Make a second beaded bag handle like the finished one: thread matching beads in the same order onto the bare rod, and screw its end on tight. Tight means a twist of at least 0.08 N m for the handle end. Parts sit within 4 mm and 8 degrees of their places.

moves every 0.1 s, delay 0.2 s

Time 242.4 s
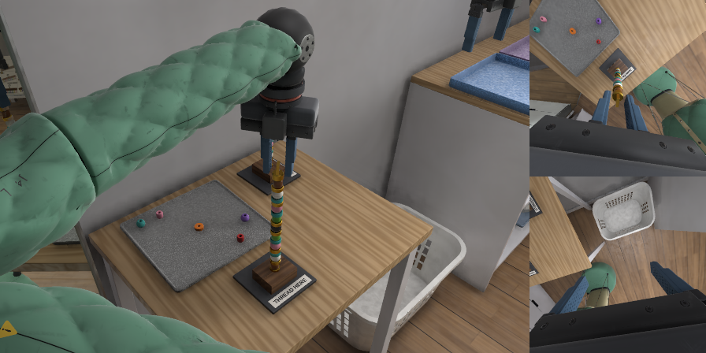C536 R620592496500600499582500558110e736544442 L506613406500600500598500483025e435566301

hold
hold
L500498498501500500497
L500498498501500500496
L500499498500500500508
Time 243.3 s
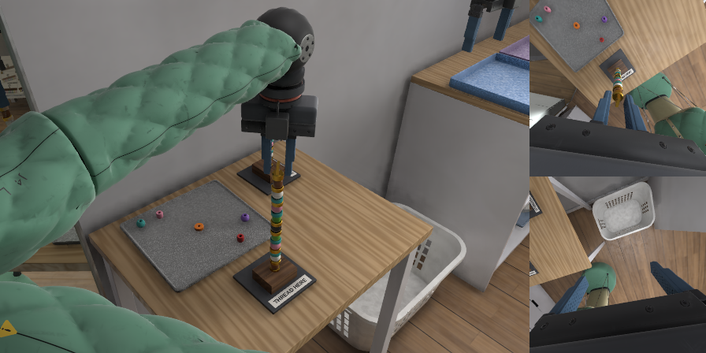C536 R620592496501600499582500558110e736544442 L506613406499600500599501486018e435566301

hold
L500499498500500500497
hold
L500499499500500500497
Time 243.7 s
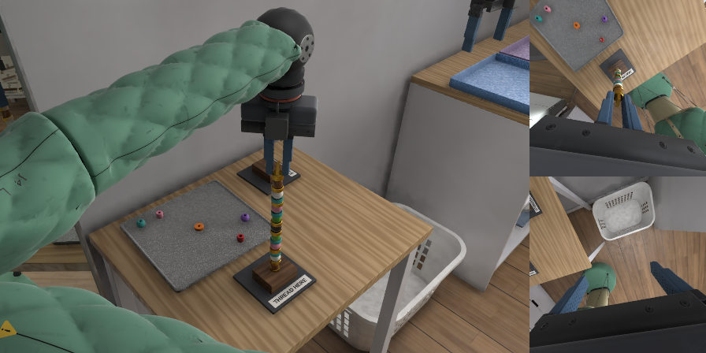C536 R620592496501600499582500558110e736544442 L506613406499600500599501486012e435566301

hold
L500499499500500500497
hold
hold
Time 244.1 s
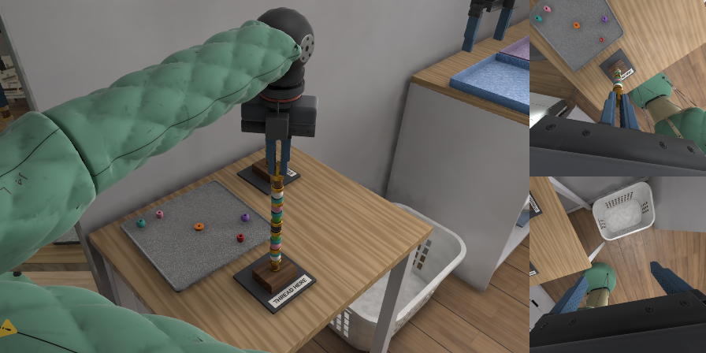C536 R620592496501600499582500558110e736544442 L506613406499600500599501486004e435566301

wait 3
L500499498500508500500
L500499498500517500500
L500499498500530500500e497509506
L500499498500541500500e496511506
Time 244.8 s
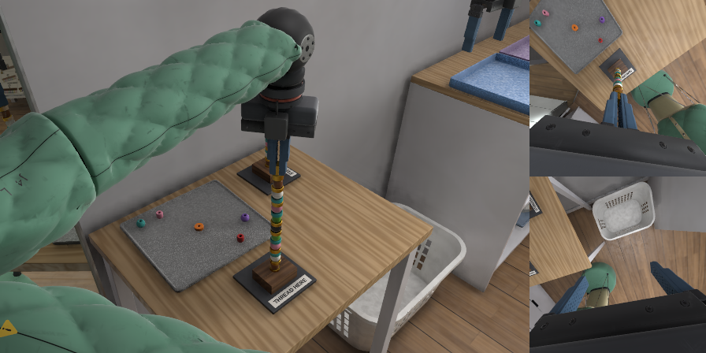C536 R620592496501600499582500558110e736544442 L506613406499600500595501469004e435568302

L500499498500546500500e495514508
L499499499500546500500e495515508
L499499499500547500500e496515508
L500499498500547500500e496515508
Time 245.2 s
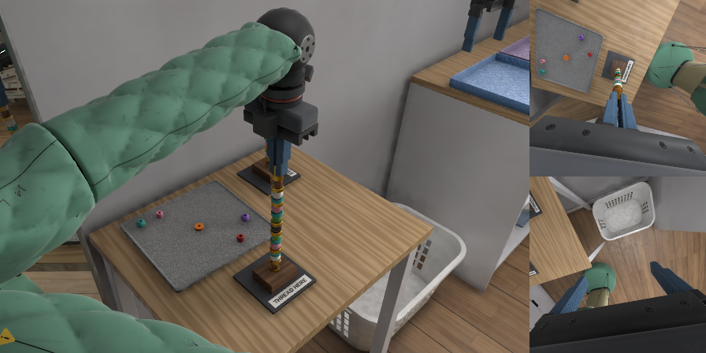C536 R620592496501600499582500558110e736543442 L506613406500600500561501421004e433572303

L500499498500546500500e496515508
L500499498500547500500e496515508
L500499499500546500500e496515509
L500499499500547500500e497515509
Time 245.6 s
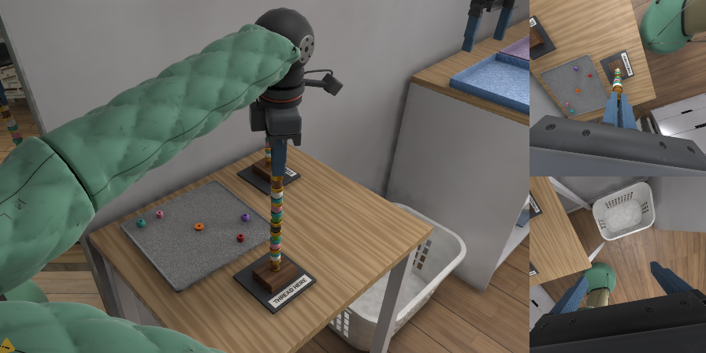C536 R620592496501600499582500558110e736544442 L506613405500600501485501401004e432578305

L500499499500546500500e497514508
L500499498500548500500e497515509
L500499498500547500500e497514508
L500499499500547500500e497515508
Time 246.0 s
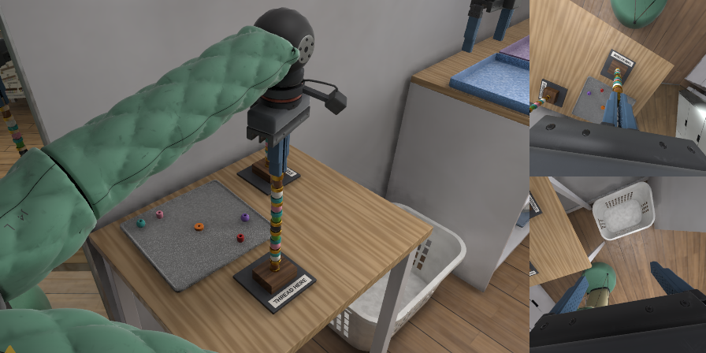C536 R620592496500600499582500558110e736543442 L506613405500600500431500428004e430584308

L500499499500547500500e498515509
L500499499500545500500e498514508
L500499498500537500500e498512507
L500499498500527500500e499510506
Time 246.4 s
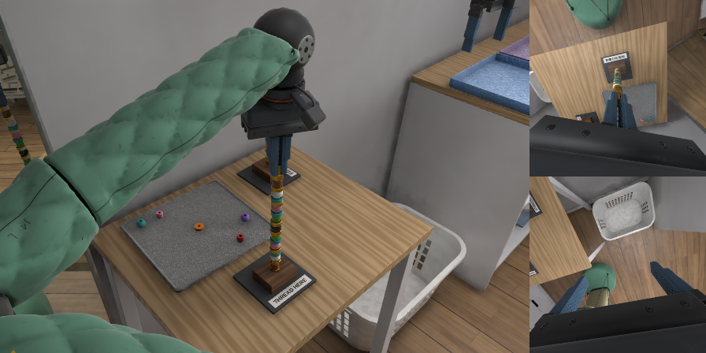C536 R620592496501600499582500558110e736544442 L506613405500600500401500489004e429589310

L500499498500515500500e500506505
hold
hold
L500499499
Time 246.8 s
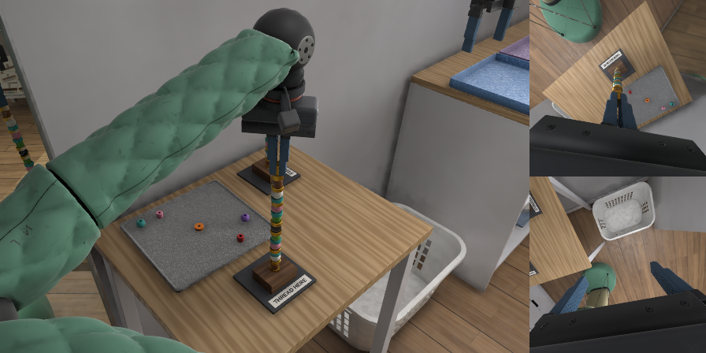C536 R620592496500600499582500558110e736544442 L505613404500600500401500514004e429591311

L500499499500500500521
hold
hold
hold
L500499498500499500500
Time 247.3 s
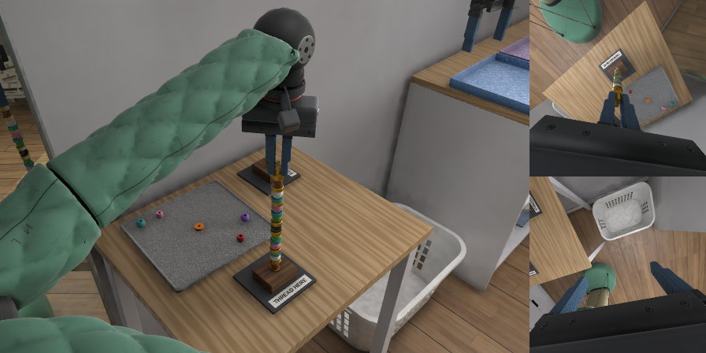C536 R620592496501600499582500558110e736544442 L505613405500600499401500514025e429591311

L500499498500492500500
L500499498500482500500
L500498499500467500500e501493498
L500498499501454500500e502489496
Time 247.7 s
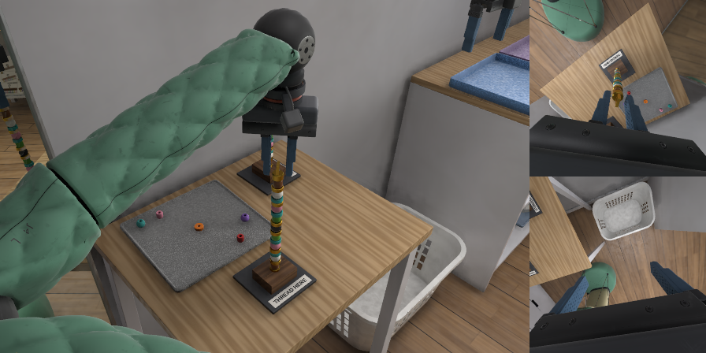C536 R620592496501600499582500558110e736544442 L506613404500600499400500501025e429590311

L500498498501448500500e502488495
L500499498500446500500e502488496
L499499499500445500500e503487497
L499499499500447500500e503488497
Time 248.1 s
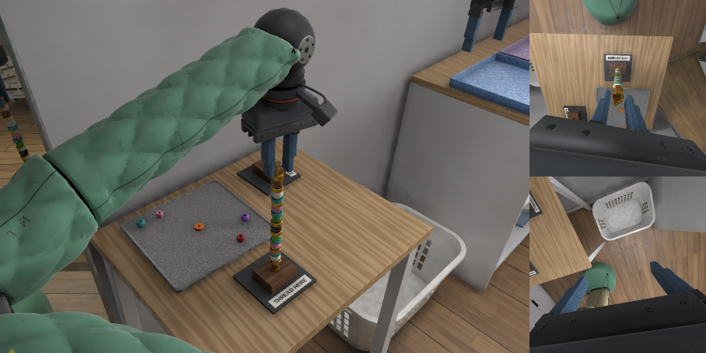C536 R620592496500600499582500558110e736544442 L506613404501600500426500433025e430584308

L500498498500446500500e503488497
L500498498500446500500e503487497
L500499499500447500500e503487497
L500499499500446500500e504487497
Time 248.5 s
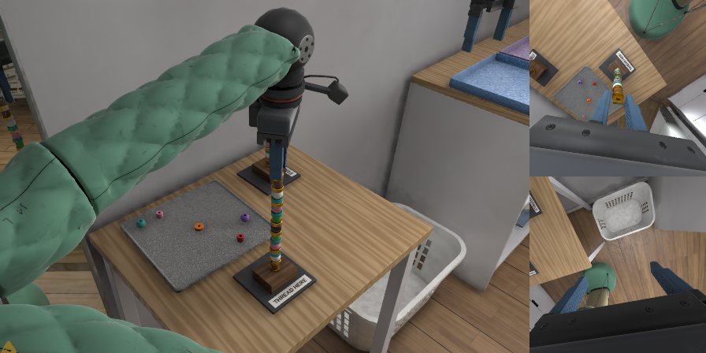C536 R620592496501600499582500558110e736544442 L506613405500600500498500400025e432578305

L500499498500446500500e504488497
L500498498500447500500e504487498
L500498499500446501500e504486498
L500499499500449501500e505487498
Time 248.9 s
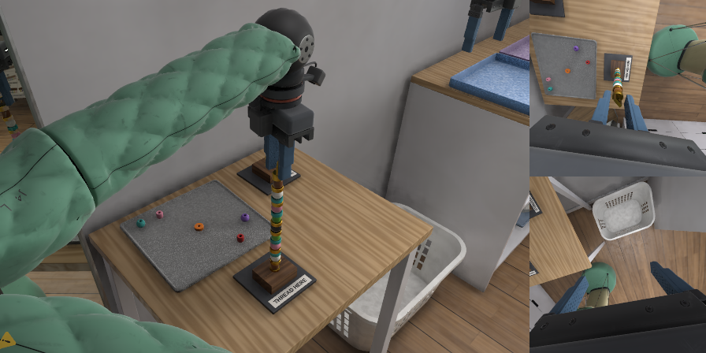C536 R620592496501600499582500558110e736543442 L506613406500600500571500430025e433571303

L500499499501459500500e504491499
L499498498501473500500e502494500
L499498498500487500500
L500499498500496500500
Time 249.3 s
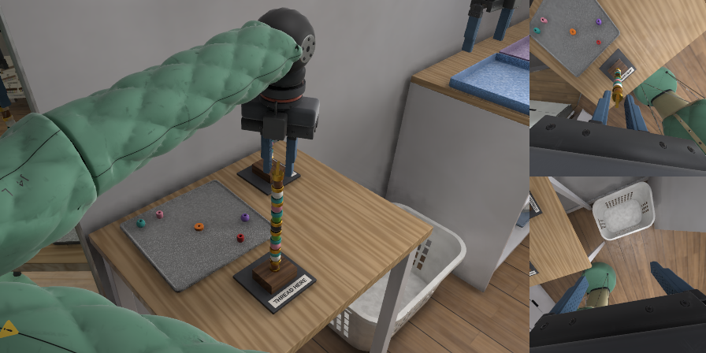C536 R620592496501600499582500558110e736543442 L506613406499600500599501485025e435566301

hold
hold
L500499499500500500497
L500499499500500500508
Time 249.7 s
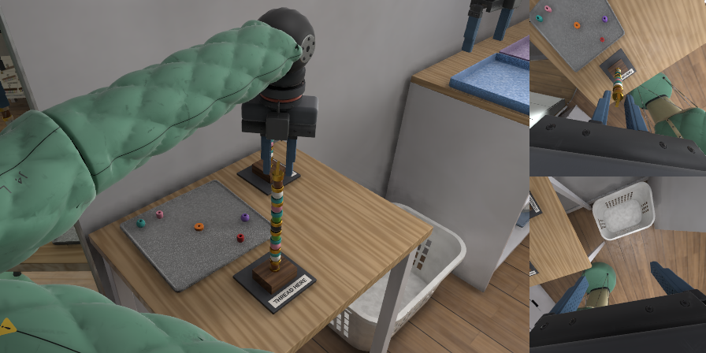C536 R620592496501600499582500558110e736543442 L506613406499600500599501486025e435566301

L500499498500500500508
L500499498500500500508
hold
L500499499500500500497
